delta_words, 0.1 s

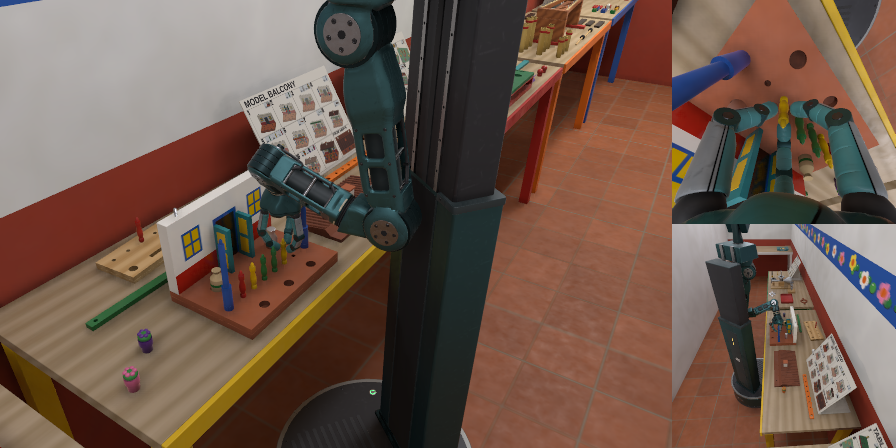R -114 691 1033, -1 100 1, -25 1 -97, 19, tips 0 -18 152, 15 9 152, -15 9 152. Base. Camera 774, 0 53 85, 100 0 0

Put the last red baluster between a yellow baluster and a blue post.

R up 1 tipaway 0 open 1t500501500i500500500m499500501 B500500500
